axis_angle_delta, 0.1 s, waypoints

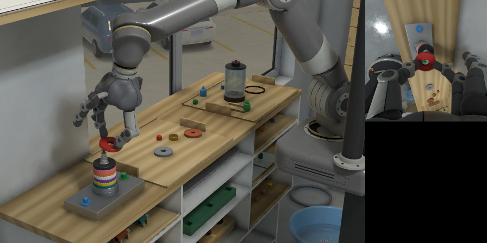R 431 528 187, 25 1 -97, 96 -12 25, 32, tips 0 -28 176, 30 95 176, 0 28 178, -30 95 176. Base. Camera -487 1555 812, 52 -76 -39, -82 -57 1

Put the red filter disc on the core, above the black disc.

position: 1.7 0.7 -0.2; rotation: 0.37 0.93 -0.07 0.7; gripper: 1.8; thumb: 0.0 0.9 -0.3; index: 0.0 0.0 0.0; middle: 0.0 -1.6 -0.5; ring: 0.0 0.0 0.0
base: 0.0 0.0 0.0
